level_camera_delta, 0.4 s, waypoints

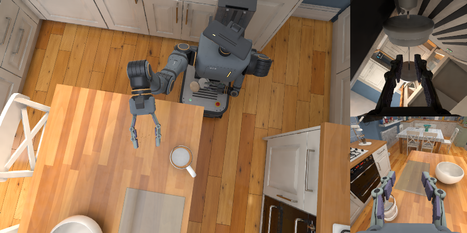R -90 725 45, 9 26 -96, -100 0 -10, 58. L 256 1714 557, -93 23 29, -9 61 -79, 26. Camera 2062, 0 98 18, 100 0 0

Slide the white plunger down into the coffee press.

R500500500 L456514513499500500501
